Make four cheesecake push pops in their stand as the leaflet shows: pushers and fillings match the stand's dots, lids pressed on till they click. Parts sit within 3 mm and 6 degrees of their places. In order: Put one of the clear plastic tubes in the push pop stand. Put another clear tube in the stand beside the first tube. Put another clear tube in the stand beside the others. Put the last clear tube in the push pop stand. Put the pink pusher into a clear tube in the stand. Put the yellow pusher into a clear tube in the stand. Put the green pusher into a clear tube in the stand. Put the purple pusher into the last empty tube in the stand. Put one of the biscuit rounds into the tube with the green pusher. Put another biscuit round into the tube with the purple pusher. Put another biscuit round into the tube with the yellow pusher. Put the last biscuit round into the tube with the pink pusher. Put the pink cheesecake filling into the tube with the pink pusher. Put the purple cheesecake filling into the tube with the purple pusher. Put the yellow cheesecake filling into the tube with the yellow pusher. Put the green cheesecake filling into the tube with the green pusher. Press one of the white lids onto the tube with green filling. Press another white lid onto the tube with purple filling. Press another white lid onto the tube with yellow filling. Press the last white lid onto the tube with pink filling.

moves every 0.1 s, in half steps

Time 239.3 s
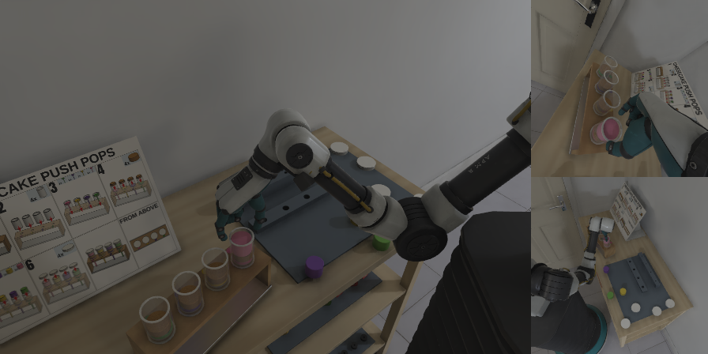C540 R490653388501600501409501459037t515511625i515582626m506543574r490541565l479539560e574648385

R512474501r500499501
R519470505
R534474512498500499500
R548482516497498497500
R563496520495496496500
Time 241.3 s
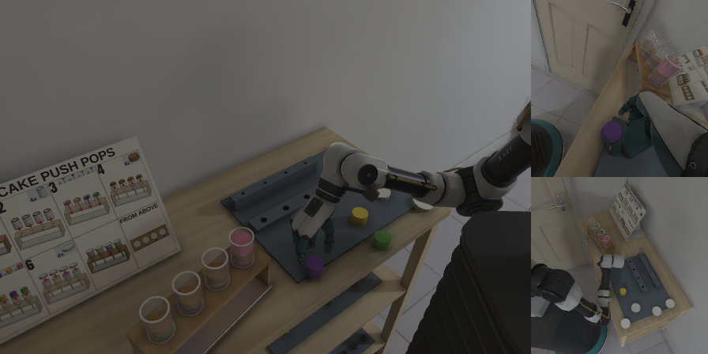C540 R531688399512598483417501444038t515511625i515582626m506543574r490540566l479539560e621658422

R501528498
R499520498
R501510498
R499504498
hold
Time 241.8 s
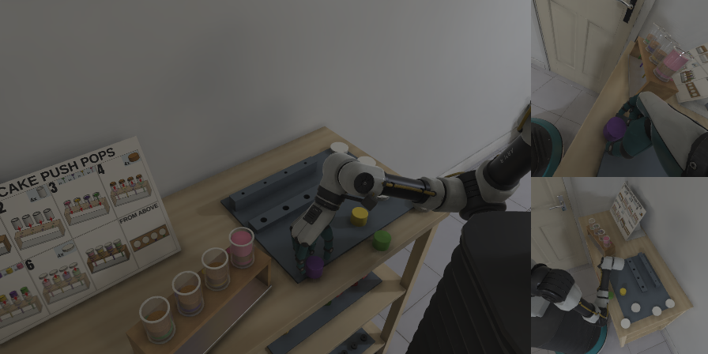C540 R531692399512598483417501444038t515511625i515582626m506543574r490540566l479539560e622658420

R499500498
R501498498
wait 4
R499498498
hold
hold
R499498498t500504500i500495500
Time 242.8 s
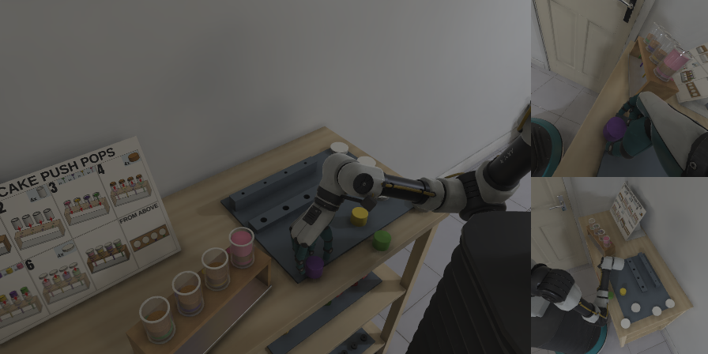C540 R530693399512598483417501444037t515511625i515582626m506543574r490540566l479539560e622659420

hold
Rt500504500i500495500
Rt500504500i500495500
Rt500504500i500495500
Rt500504500i500495500
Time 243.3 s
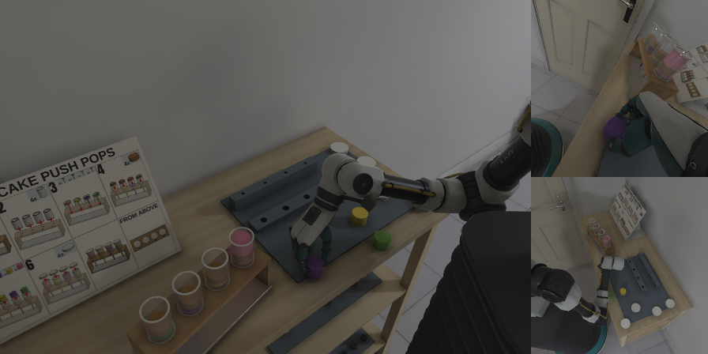C540 R530693399512598483417501444027t515517625i515574626m506543574r490540566l479539560e622659420

Rt500505500i500494500
Rt500500499i500494500
Rt500504499i500496499m500500499
Rt501509498i501493498m500500497r500500497l500500497
Rt501510499l501500497
Ri501493499m500500497r500500497
